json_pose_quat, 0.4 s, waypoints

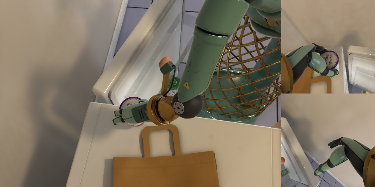R 358 7 1092, 0 0 -100, 100 0 0, 81, tips 13 -10 103, 18 89 104, 3 89 105. L 372 417 934, 22 -37 -90, -85 -52 0, 55, tips 13 -6 104, 18 -73 105, 3 -74 105. Camera 254 611 1518, 17 -38 -91, -98 -18 -10
{"right": {"position": [0.358, 0.007, 1.092], "rotation": [0.000, 0.707, 0.707, -0.001], "gripper": 0.081, "thumb": [0.013, -0.010, 0.103], "index": [0.018, 0.089, 0.104], "middle": [0.003, 0.089, 0.105]}, "left": {"position": [0.372, 0.417, 0.934], "rotation": [0.109, 0.850, -0.478, 0.193], "gripper": 0.055, "thumb": [0.013, -0.006, 0.104], "index": [0.018, -0.073, 0.105], "middle": [0.003, -0.074, 0.105]}}

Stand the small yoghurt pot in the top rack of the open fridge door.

{"right": {"position": [0.359, 0.006, 1.091], "rotation": [0.000, 0.707, 0.707, 0.000]}, "left": {"position": [0.377, 0.269, 0.887], "rotation": [0.078, 0.913, -0.343, 0.208], "gripper": 0.041, "thumb": [0.013, -0.016, 0.104], "index": [0.018, -0.067, 0.105], "middle": [0.003, -0.069, 0.104]}}
